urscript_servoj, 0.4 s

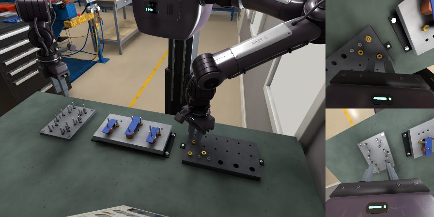R joints 109 51 -123 108 -69 5 -31, 454 -251 161, 0 0 -100, 7 100 0, 38. L joints 81 64 -115 120 -63 -20 118, 332 253 47, 0 0 -100, -42 -91 0, 24. Torso joints 840. Base. Camera 824 395 571, -69 -38 -61, -49 87 0
servoj([1.8980, 0.8892, -2.1502, 1.8853, -1.2013, 0.0942, -0.5449]) # right
rq_move(167) # right
servoj([1.4067, 1.1085, -2.0021, 2.1022, -1.0918, -0.3479, 2.0611]) # left
rq_move(200) # left
set_torso([0.840])
set_base([0.000, 0.000, 0.0000])

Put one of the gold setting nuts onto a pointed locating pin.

servoj([1.8976, 0.8889, -2.1503, 1.8843, -1.2011, 0.0946, -0.5454]) # right
servoj([1.4031, 1.1017, -2.0026, 2.0942, -1.0865, -0.3468, 2.0489]) # left
